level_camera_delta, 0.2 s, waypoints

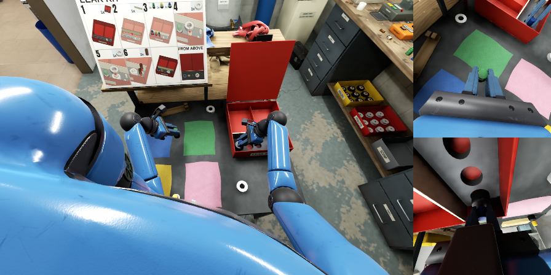R 172 750 401, -50 87 1, -2 0 -100, 21. L -150 680 427, 56 77 32, 49 0 -87, 20. Base. Head 26 60. Camera 825, 0 87 50, 100 0 0

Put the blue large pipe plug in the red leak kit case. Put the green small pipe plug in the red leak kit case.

R500503500500500500480 L500500500500500500480 B500500500 E499500
